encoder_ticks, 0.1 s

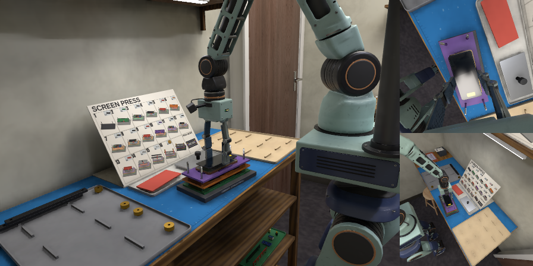R joints -39 24 -26 130 22 30 94, 377 99 99, 0 0 -100, 99 -15 0, 61. Torso joints 429. Base. Camera -134 818 430, 60 -75 -28, -79 -61 -5
1603,2325,1749,3527,2295,2389,3122,61,429,0,0,2048

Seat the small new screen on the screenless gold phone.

1605,2329,1754,3527,2298,2384,3116,53,429,0,0,2048
